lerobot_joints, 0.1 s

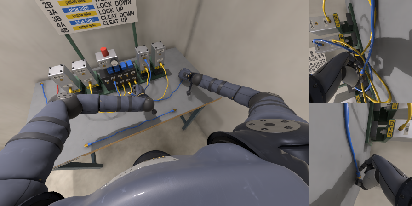R joints 33 58 -56 84 9 -25 3, 631 -439 12, 52 -56 -64, 73 68 0, 14, tips 15 26 124, 15 67 125, 6 44 74, -10 40 66, -21 39 60. L joints 71 2 -113 88 9 -94 48, 556 -5 49, 52 68 -52, -80 61 -1, 15, tips 15 -26 124, 15 -68 126, 6 -44 75, -10 -40 66, -21 -39 59. Torso joints 756. Base. Camera 116 -21 603, 50 -16 -85, -30 -95 0
{"right_j1.pos": 33.3, "right_j2.pos": 58.5, "right_j3.pos": -55.6, "right_j4.pos": 84.5, "right_j5.pos": 8.7, "right_j6.pos": -25.0, "right_j7.pos": 2.9, "right_grip.pos": 15, "right_thumb_x.pos": 14.9, "right_thumb_y.pos": 25.9, "right_thumb_z.pos": 124.0, "right_index_x.pos": 15.2, "right_index_y.pos": 67.2, "right_index_z.pos": 125.1, "right_middle_x.pos": 6.3, "right_middle_y.pos": 43.5, "right_middle_z.pos": 74.5, "right_ring_x.pos": -10.0, "right_ring_y.pos": 40.1, "right_ring_z.pos": 65.9, "right_little_x.pos": -20.9, "right_little_y.pos": 39.1, "right_little_z.pos": 59.7, "left_j1.pos": 71.0, "left_j2.pos": 1.6, "left_j3.pos": -113.4, "left_j4.pos": 88.1, "left_j5.pos": 8.5, "left_j6.pos": -93.7, "left_j7.pos": 48.1, "left_grip.pos": 15, "left_thumb_x.pos": 14.7, "left_thumb_y.pos": -26.1, "left_thumb_z.pos": 124.2, "left_index_x.pos": 15.0, "left_index_y.pos": -67.8, "left_index_z.pos": 125.8, "left_middle_x.pos": 6.3, "left_middle_y.pos": -43.7, "left_middle_z.pos": 74.6, "left_ring_x.pos": -9.7, "left_ring_y.pos": -40.4, "left_ring_z.pos": 66.1, "left_little_x.pos": -21.1, "left_little_y.pos": -38.8, "left_little_z.pos": 59.3, "t1.pos": 756.2, "forward.pos": 0.0, "left.pos": 0.0, "turn_left.pos": 0.0}

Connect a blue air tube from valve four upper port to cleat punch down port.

{"right_j1.pos": 33.3, "right_j2.pos": 58.5, "right_j3.pos": -55.6, "right_j4.pos": 84.5, "right_j5.pos": 8.7, "right_j6.pos": -25.0, "right_j7.pos": 2.9, "right_grip.pos": 6, "right_thumb_x.pos": 14.9, "right_thumb_y.pos": 30.9, "right_thumb_z.pos": 124.0, "right_index_x.pos": 15.2, "right_index_y.pos": 62.7, "right_index_z.pos": 125.1, "right_middle_x.pos": 6.2, "right_middle_y.pos": 43.6, "right_middle_z.pos": 74.0, "right_ring_x.pos": -10.1, "right_ring_y.pos": 40.1, "right_ring_z.pos": 66.0, "right_little_x.pos": -20.4, "right_little_y.pos": 39.1, "right_little_z.pos": 59.5, "left_j1.pos": 71.0, "left_j2.pos": 1.6, "left_j3.pos": -113.4, "left_j4.pos": 88.1, "left_j5.pos": 8.5, "left_j6.pos": -93.7, "left_j7.pos": 48.1, "left_grip.pos": 3, "left_thumb_x.pos": 14.7, "left_thumb_y.pos": -36.1, "left_thumb_z.pos": 124.2, "left_index_x.pos": 15.0, "left_index_y.pos": -60.8, "left_index_z.pos": 125.8, "left_middle_x.pos": 6.2, "left_middle_y.pos": -43.4, "left_middle_z.pos": 74.0, "left_ring_x.pos": -9.7, "left_ring_y.pos": -40.5, "left_ring_z.pos": 65.5, "left_little_x.pos": -21.0, "left_little_y.pos": -38.8, "left_little_z.pos": 59.4, "t1.pos": 756.2, "forward.pos": 0.1, "left.pos": 0.0, "turn_left.pos": 0.0}
